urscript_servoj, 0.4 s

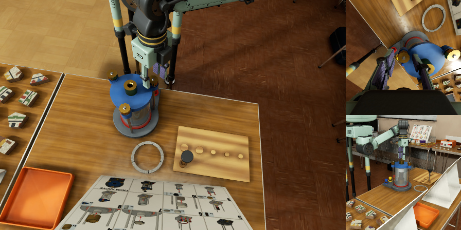R joints -83 107 62 126 60 101 75, 547 87 991, 0 1 -100, 82 -57 0, 45. Torso joints 614. Base. Camera 883 134 1457, -43 4 -90, -8 99 8
servoj([-1.4471, 1.8592, 1.0900, 2.1977, 1.0517, 1.7681, 1.3075])
rq_move(159)
set_torso([0.614])
set_base([0.000, 0.000, 0.0000])

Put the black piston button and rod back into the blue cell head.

servoj([-1.4219, 1.9614, 1.0555, 2.1646, 0.9576, 1.7405, 1.0975])
set_torso([0.613])
